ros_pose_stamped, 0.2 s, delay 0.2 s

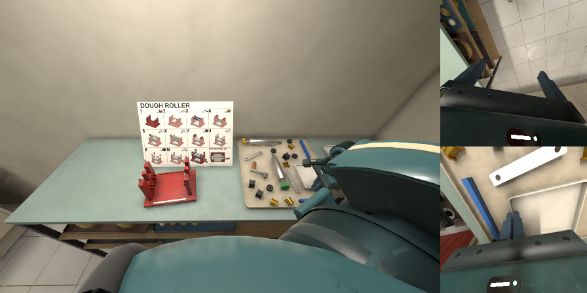R 175 -548 22, 0 0 -100, 85 -53 0, 2. L 274 419 253, 0 0 -100, -50 87 0, 110. Base. Head -31 43. Camera 100 -43 561, 62 -38 -69, -52 -86 0
right_pose: {position: {x: 0.1751, y: -0.5480, z: 0.0218}, orientation: {x: 0.875, y: 0.484, z: 0.001, w: 0.001}}
right_gripper: {position: 0.0021}
left_pose: {position: {x: 0.2744, y: 0.4192, z: 0.2530}, orientation: {x: -0.259, y: 0.966, z: -0.001, w: 0.001}}
left_gripper: {position: 0.1100}
base: {forward: 0.0000, left: 0.0000, turn_left: 0.000}
head: {pan: -0.542, tilt: 0.755}

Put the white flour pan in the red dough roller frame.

right_pose: {position: {x: 0.1885, y: -0.5221, z: 0.0858}, orientation: {x: 0.875, y: 0.484, z: 0.001, w: 0.001}}
right_gripper: {position: 0.0001}
base: {forward: -0.0001, left: -0.0001, turn_left: 0.000}
